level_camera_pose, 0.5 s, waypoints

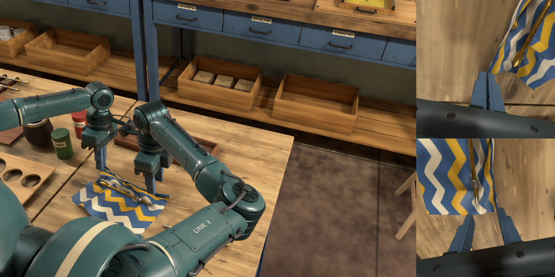R -105 742 724, 0 100 0, 32 0 95, 37. L -271 791 840, -6 98 -19, -31 -20 -93, 2. Base. Camera 816, 2 63 77, 100 -4 0
R474685431500600500532500595037 L432698460494598481469480407002 B500500500

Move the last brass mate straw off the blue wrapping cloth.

R465684430500600500532500595040 L432698460494598481469480407000
